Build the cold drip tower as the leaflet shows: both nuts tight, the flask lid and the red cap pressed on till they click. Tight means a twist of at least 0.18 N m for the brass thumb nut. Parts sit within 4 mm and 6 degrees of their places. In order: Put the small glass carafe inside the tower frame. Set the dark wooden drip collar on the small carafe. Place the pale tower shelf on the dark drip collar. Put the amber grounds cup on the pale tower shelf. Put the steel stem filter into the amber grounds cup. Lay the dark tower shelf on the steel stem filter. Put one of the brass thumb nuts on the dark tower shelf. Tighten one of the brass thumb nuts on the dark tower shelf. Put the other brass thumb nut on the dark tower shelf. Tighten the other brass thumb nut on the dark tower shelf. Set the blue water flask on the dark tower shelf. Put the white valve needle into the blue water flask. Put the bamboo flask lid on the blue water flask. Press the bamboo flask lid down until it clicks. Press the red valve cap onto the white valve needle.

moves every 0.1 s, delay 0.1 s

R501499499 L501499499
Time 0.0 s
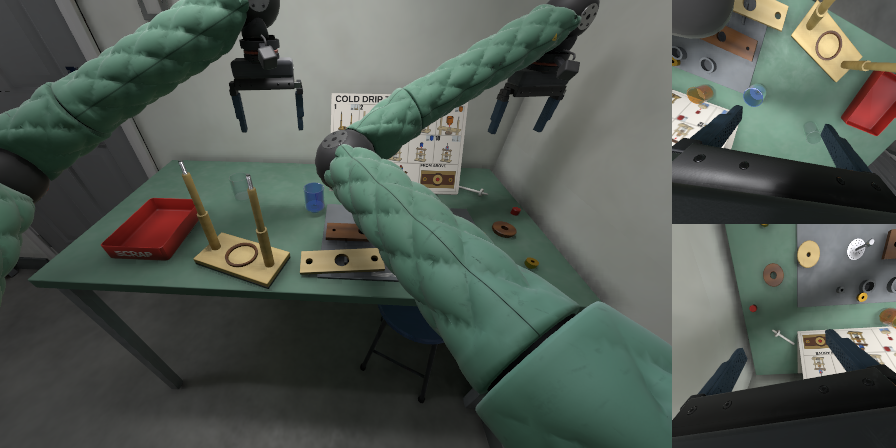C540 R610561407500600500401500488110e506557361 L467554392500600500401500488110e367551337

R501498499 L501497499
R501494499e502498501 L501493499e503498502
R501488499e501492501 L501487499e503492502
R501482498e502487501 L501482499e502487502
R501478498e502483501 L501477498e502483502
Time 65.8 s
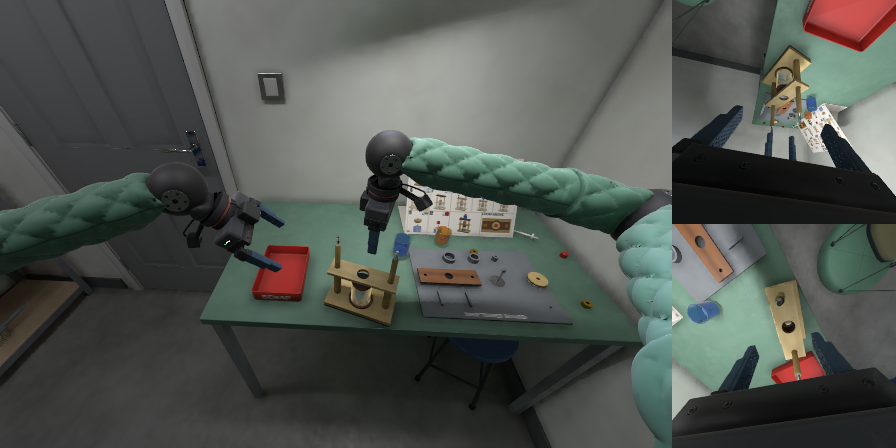C540 R527609364500600500463500407074e649576340 L472601350564575517491485599109e324578288

R536502532500513501505
R537507533500513500500
R537509533500512499500
R536511531500511499500
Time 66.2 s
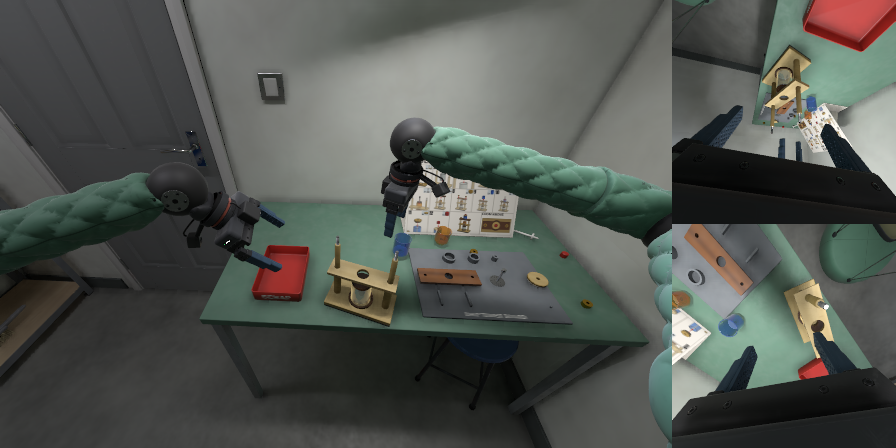C540 R538609375499600500449500414079e657575332 L472601350564575517491485599109e323578288

R536514530500511500500e511502487
R536516529501511500500e511502487
R536516529501510500500e509502489
R535517529501509500500
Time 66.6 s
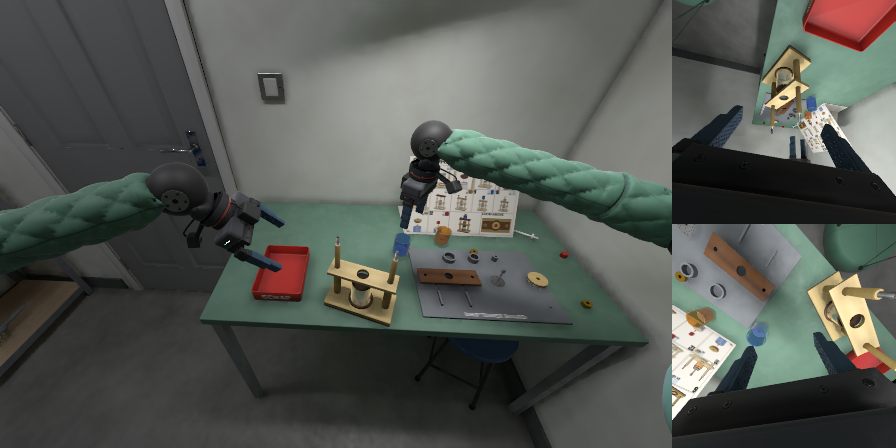C540 R555615390500600499434499424079e663575325 L472601350564575517491485599109e323578288

R535519530500508500500
R535520530500508500500
R534518529501508500500
R534519528501509499500
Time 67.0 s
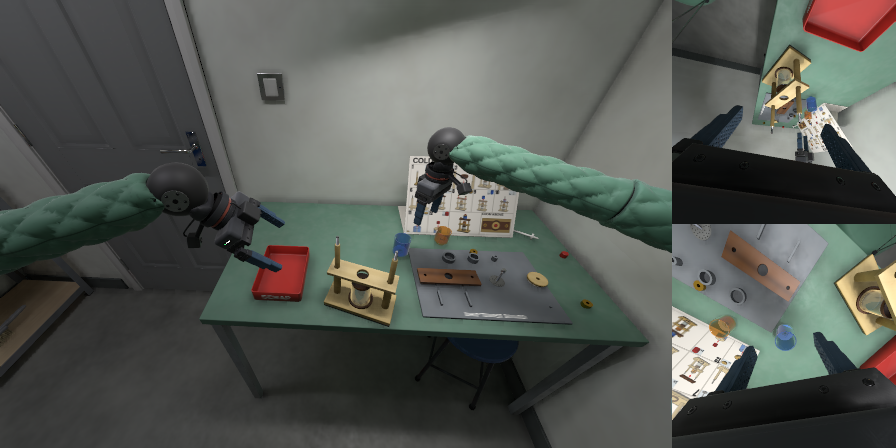C540 R570623403499600499426499433079e666577321 L471601350564575517491485599109e323578288

R535519527501509499500
R534518527500508500500e498503502
R535518527500508500500
R531518525501508500500
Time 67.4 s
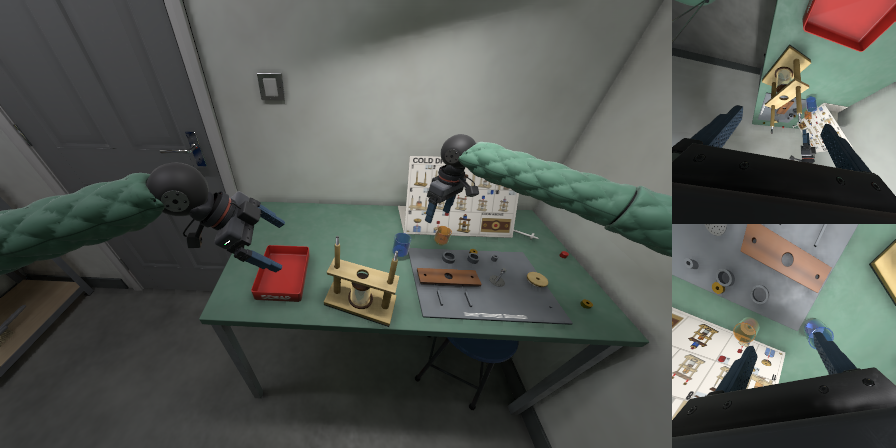C540 R584632415499600499418499443079e668578319 L471601350564575517491485599109e323578288

R528519523501508499500
R523519519501507499500
R518519515500505500500
R513521510501503500500
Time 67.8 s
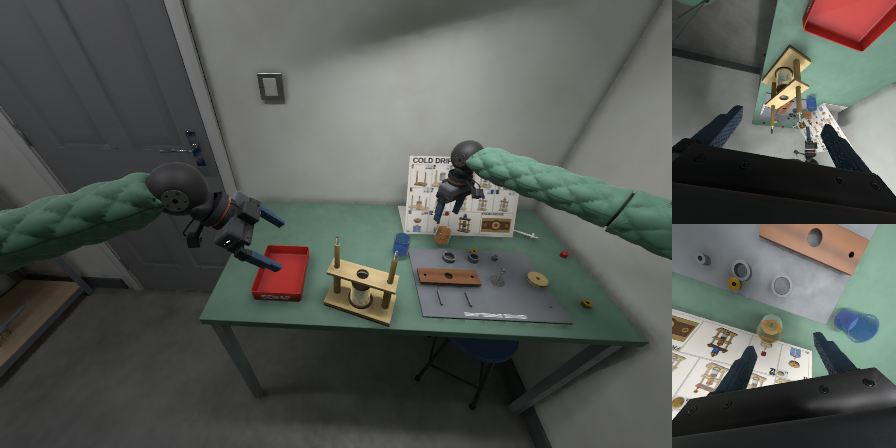C540 R596640425500600499412499452079e667580319 L471601350564575517491485599109e323578288

R508523507
R505525504
R501525502
R500526500
